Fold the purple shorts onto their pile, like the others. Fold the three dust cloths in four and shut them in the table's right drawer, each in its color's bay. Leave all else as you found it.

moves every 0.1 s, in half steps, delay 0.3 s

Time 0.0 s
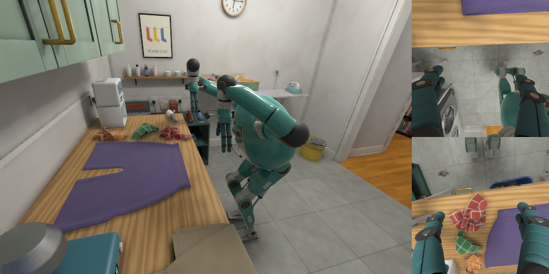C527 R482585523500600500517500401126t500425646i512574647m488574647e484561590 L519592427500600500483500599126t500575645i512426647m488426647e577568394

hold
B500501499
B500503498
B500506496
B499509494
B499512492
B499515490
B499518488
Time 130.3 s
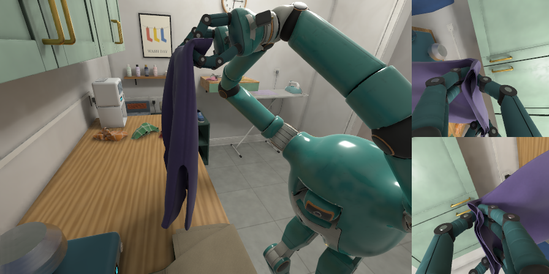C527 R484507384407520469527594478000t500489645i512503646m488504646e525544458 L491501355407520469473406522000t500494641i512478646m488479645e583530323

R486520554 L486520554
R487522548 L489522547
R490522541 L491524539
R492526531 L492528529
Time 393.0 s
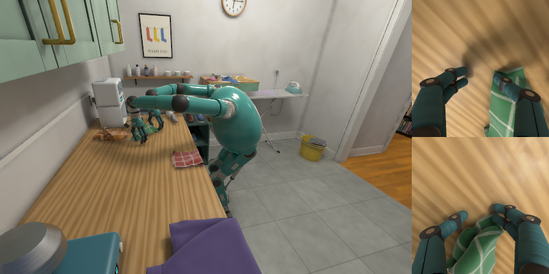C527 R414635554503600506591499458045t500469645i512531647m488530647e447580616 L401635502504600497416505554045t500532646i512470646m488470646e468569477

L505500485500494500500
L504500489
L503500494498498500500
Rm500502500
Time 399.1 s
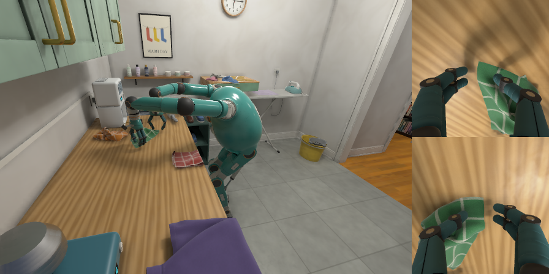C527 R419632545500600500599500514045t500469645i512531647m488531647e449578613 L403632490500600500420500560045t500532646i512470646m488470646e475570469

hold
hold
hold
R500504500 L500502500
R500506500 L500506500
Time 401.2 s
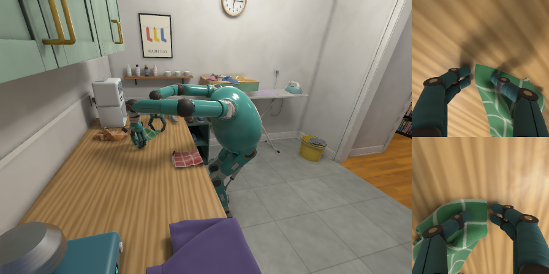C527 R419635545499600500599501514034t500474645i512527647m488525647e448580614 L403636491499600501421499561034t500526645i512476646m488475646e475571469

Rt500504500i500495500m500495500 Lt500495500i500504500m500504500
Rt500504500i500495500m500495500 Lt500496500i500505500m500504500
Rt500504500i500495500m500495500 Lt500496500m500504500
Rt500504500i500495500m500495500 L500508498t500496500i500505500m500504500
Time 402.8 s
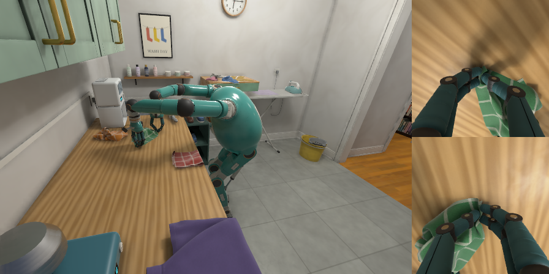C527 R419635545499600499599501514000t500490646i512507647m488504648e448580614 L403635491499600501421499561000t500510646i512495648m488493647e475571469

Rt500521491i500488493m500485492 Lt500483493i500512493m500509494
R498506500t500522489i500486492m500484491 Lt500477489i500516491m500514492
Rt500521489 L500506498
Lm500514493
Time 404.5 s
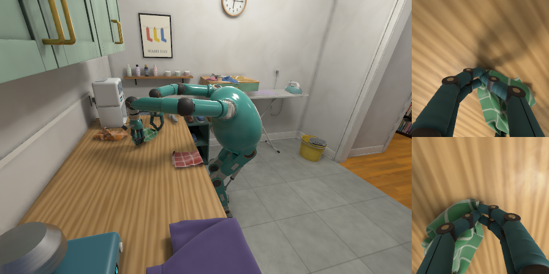C527 R419632545500600500600500506000t500492645i512504647m488503647e448579614 L403631490500600501418500557000t500509645i512497647m488496646e475570469

R507468497500516498500 L500462500
R507466497500518500500 L500460502500502500500
R511462498500518500500 L502456502500504500500
R515456497500518500500 L502454502500504500500
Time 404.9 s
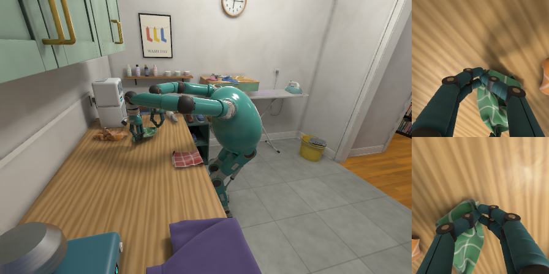C527 R420626544500600500600500495000t500492645i512504646m488503647e449576613 L403624490500600500415500552000t500509645i512497647m488496646e475568470

R520452494500520500500 L502452502500506500500
R524452492502522500500e514468492 L502450502500506498500
R530450491502522500500e516462493 L503448505500506500500
R532446490500522500500 L503448507500508500500
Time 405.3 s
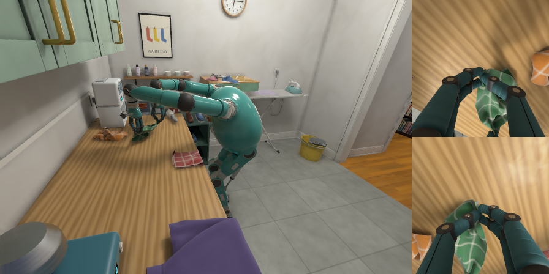C527 R423617544500600499598500481000t500492645i512504646m488503647e450572612 L403614490500600500416500554000t500509645i512497647m488496646e475565471

R534444490500522498500 L503448505498506500500e497474516
R536444491500524498500 L503448505498506500500
R539444489500524500500 L503450507500506500500
R539448487500522500500 L503454507500508500500
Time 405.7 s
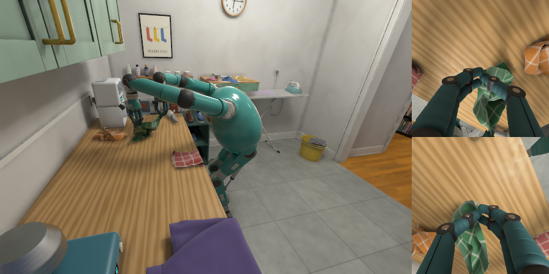C527 R430605542500600500594500465000t500492645i512504646m488503647e453564611 L404602491500600500419500559000t500509645i512497647m488496646e475561473

R537450489500524500500 L505452507500512500500
R537452489498524498500 L506454509498516502500
R537454489498524498500 L506456511497518504500
R535456488498524498500 L508458512498520502500
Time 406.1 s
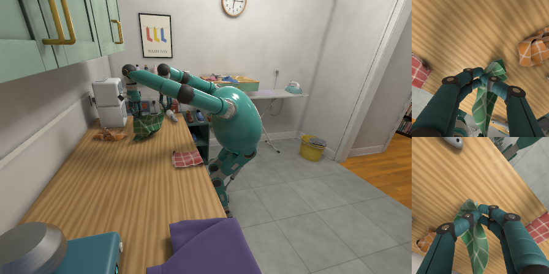C527 R438593539500600500586500448000t500492645i512504646m488503647e457557608 L405591492500600500423500563000t500509645i512497647m488496646e474556477

R537458489498524498500 L510458514500520502500
R537460487496522499500 L511460516500520502500
R537460487496522499500e524470492 L513462517497518504500
R537462487498522498500 L515466517497518504500
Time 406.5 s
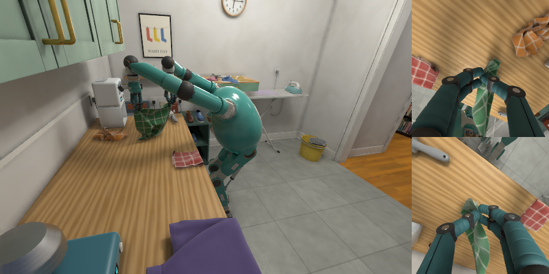C527 R447582536502600499573498432000t500492645i512504646m488503647e463550605 L407580495498600499434500575000t500509645i512497647m488496646e474552480

R537464487498522498500 L515466517498518502500
R535466486498522498500 L513468517498518502500
R533468488498520498500 L513470519500516502500
R531470488498518498500 L515472519500516502500e509482506
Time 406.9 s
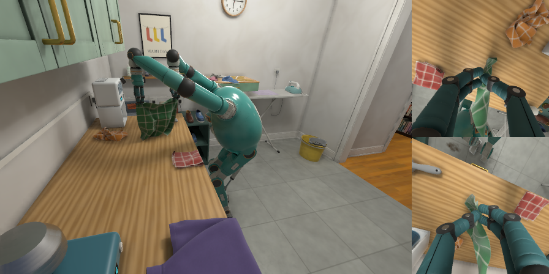C527 R454574534502600496562496422000t500492645i512504646m488503647e467546603 L409573499495600498444499583000t500509645i512497647m488496646e475549480

R530472490498518500500 L515472519500516502500e511478506
R532472490498518500500 L515474517500514502500e511480506
R530476490496516499500 L515478517498514502500e509484504
R529480489498516498500 L513482517498514502500e509486504
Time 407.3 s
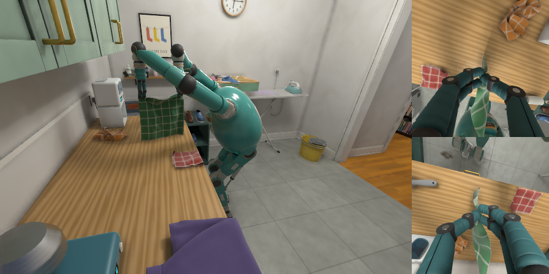C527 R462567531503600495549494413000t500492645i512504646m488503647e473542600 L412566503493600497455499589000t500509645i512498647m488496646e477546482

R524480490498516498500 L511482516500512502500e509486504
R524484490498514500500 L512484514500510502500e507488503
R522484492498512500500 L512484514500510502500e507490503
R522486492500510500500 L512486514500510500500e505490505
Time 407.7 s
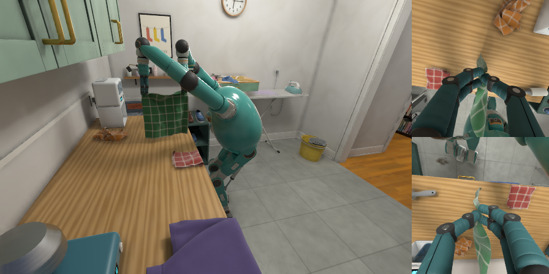C527 R468562528503600493538492408000t500492645i512504646m488503647e477539598 L415562507492600497465500593000t500509645i512498647m488496646e479542483

R520490492500510500500 L510490512500508500500e506492503
R516490493498508500500 L506490509500506502500
L503494505
R502498498 L502498502500502500500
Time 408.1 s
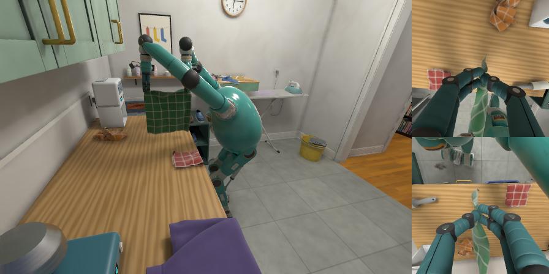C527 R473559527502600492529492405000t500492645i512504646m488503647e481537596 L418558510491600497471500596000t500509645i512498647m488496646e481540484

hold
R500500500
hold
hold
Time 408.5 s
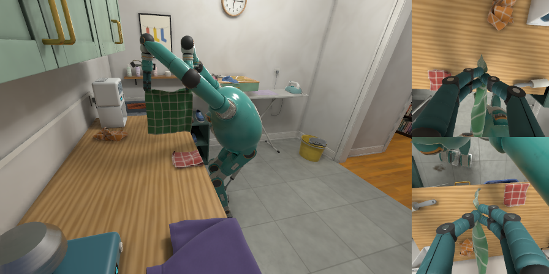C527 R475558526502600491526491404000t500492645i512504646m488503647e483536596 L419557511490599497474500597000t500509645i512498647m488496646e481539484

hold
hold
hold
hold
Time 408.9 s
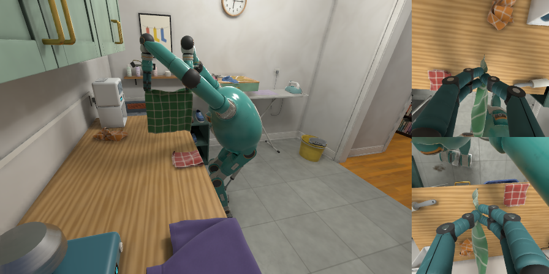C527 R475558526502600491527491404000t500492645i512504646m488503647e483536596 L419557511490599497474500597000t500509645i512498647m488496646e481539484

hold
hold
hold
hold
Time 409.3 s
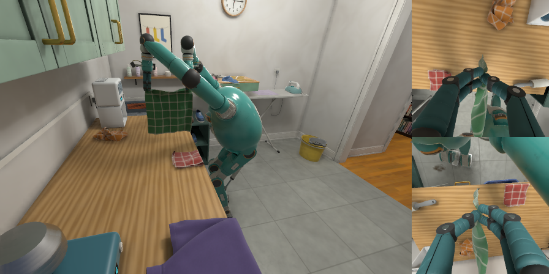C527 R475558526502600491527491404000t500492645i512504646m488503647e483536596 L419557511490599497474500597000t500509645i512498647m488496646e481539484

hold
hold
hold
hold
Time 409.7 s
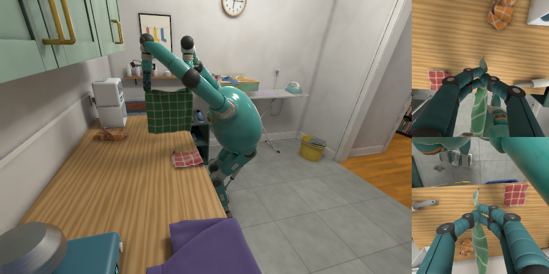C527 R475558526502600491527491404000t500492645i512504646m488503647e483536596 L419557511490599497474500597000t500509645i512498647m488496646e481539484

hold
hold
hold
hold
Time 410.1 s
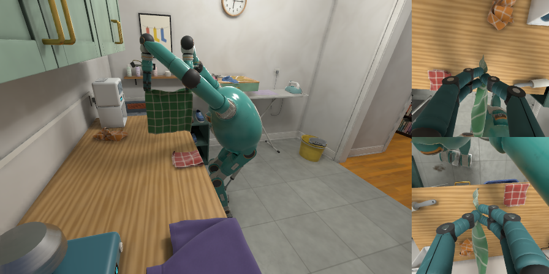C527 R475558526502600491527491404000t500492645i512504646m488503647e483536596 L419557511490599497474500597000t500509645i512498647m488496646e481539484

hold
hold
hold
hold
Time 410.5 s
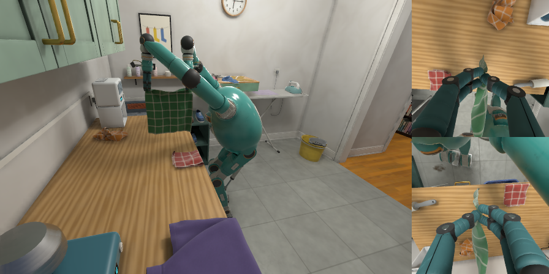C527 R475558526502600491527491404000t500492645i512504646m488503647e483536596 L419557511490599497474500597000t500509645i512498647m488496646e481539484

hold
R502510502500502500500 L498510502
R503520505 L497520504
R501524506502502498500 L495526503
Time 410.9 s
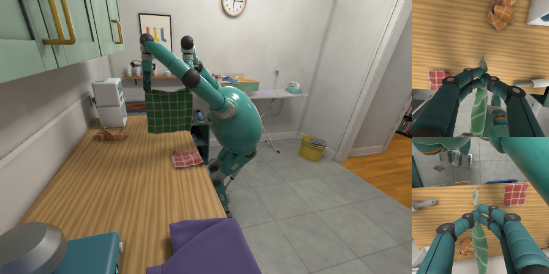C527 R475558526502600491527491404000t500492645i512504646m488503647e483536596 L419557511490599497474500597000t500509645i512498647m488496646e481539484

R500524508 L495524505
R500524512 L496526509
R497524516 L495526513
R494524519 L494526519
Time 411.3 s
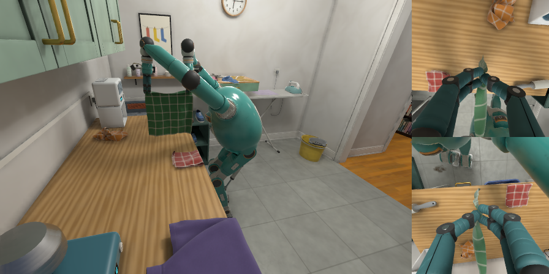C527 R475563527502600492525492404000t500492645i512504646m488503647e478537599 L418562511490599497474500597000t500509645i512498647m488496646e481541482

R494522523e474500532 L494524523
R493516527 L493518527
R492512531 L492512531
R491510535 L491510535
